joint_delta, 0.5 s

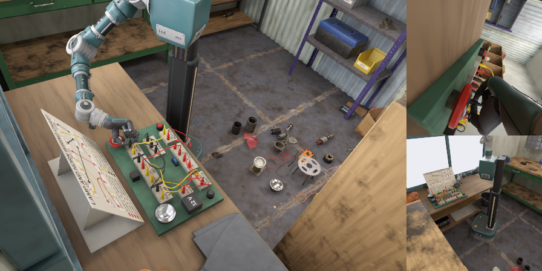R joints 39 32 -64 81 -53 55 10, 489 76 847, 45 82 -34, -88 48 0, 0, tips 17 36 106, 19 56 107, 7 45 63, -10 43 56, -22 42 51. Torso joints 727. Base. Camera 1112 546 1791, -64 -19 -74, -43 89 14

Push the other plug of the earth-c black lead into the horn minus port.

R498497500494500501495500t502515492i503486491m500500500r500500500l501500500 B500500500
